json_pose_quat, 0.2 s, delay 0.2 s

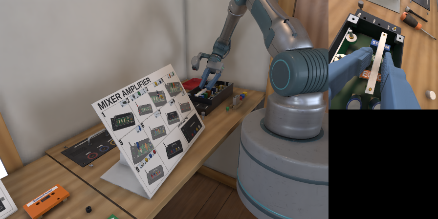R 489 -267 884, 7 71 -70, 99 3 12, 22. Base. Camera -46 691 1282, 58 -69 -43, -78 -62 -7
{"arm": {"position": [0.489, -0.267, 0.884], "rotation": [0.235, -0.626, -0.677, -0.306], "gripper": 0.022}, "base": [0.000, 0.000, 0.000]}

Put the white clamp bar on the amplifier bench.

{"arm": {"position": [0.490, -0.267, 0.868], "rotation": [0.234, -0.626, -0.678, -0.306]}}
